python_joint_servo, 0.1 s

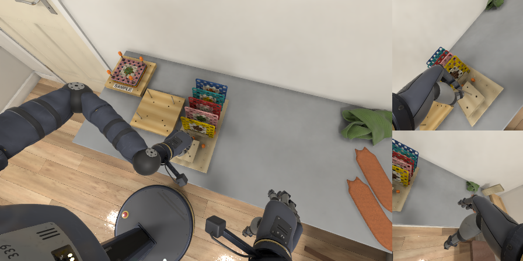R joints 52 74 -51 139 53 -81 61, 432 -264 307, 0 0 -100, 100 0 0, 96, tips 15 -12 123, 21 106 124, 4 106 125, -13 107 122, -28 104 102. L joints 55 25 -89 117 14 -94 93, 451 26 144, 7 0 -100, -100 -6 -7, 0, tips 16 -34 125, 17 -51 125, 6 -44 64, -10 -42 58, -21 -41 52. Torso joints 789. Base. Camera 368 -139 794, 23 27 -93, 67 -74 -5
right.servo_j([0.916, 1.287, -0.884, 2.425, 0.932, -1.415, 1.070])
right.gripper.move(0.096)
right.move_thumb(0.015, -0.012, 0.123)
right.move_index(0.021, 0.106, 0.124)
right.move_middle(0.004, 0.106, 0.125)
right.move_ring(-0.013, 0.107, 0.122)
right.move_little(-0.028, 0.104, 0.102)
left.servo_j([0.959, 0.432, -1.556, 2.040, 0.247, -1.649, 1.615])
left.gripper.move(0.000)
left.move_thumb(0.016, -0.034, 0.125)
left.move_index(0.017, -0.051, 0.125)
left.move_middle(0.006, -0.044, 0.064)
left.move_ring(-0.010, -0.042, 0.058)
left.move_little(-0.021, -0.041, 0.052)
torso.move(0.789)
base.move(0.000, 0.000, 0.000)

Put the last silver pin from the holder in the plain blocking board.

right.servo_j([0.917, 1.283, -0.884, 2.426, 0.931, -1.420, 1.072])
left.servo_j([0.964, 0.546, -1.530, 2.103, 0.264, -1.611, 1.583])
left.gripper.move(0.001)
left.move_thumb(0.017, -0.041, 0.123)
left.move_index(0.017, -0.051, 0.124)
left.move_middle(0.006, -0.044, 0.067)
left.move_ring(-0.010, -0.042, 0.060)
left.move_little(-0.021, -0.041, 0.053)
